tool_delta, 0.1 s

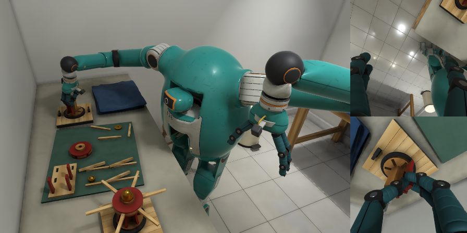R -499 663 1055, -22 96 19, -39 9 -92, 0, tips 0 -7 145, 12 1 144, -12 9 147. L 230 426 462, 0 100 0, -75 0 66, 126, tips 0 75 145, 12 -74 147, -12 -74 147. Base. Camera 792, 2 57 82, 100 -4 0

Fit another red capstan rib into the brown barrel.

R493487503501497513500t500511495i500497498m500485493 L500500500 B500500500
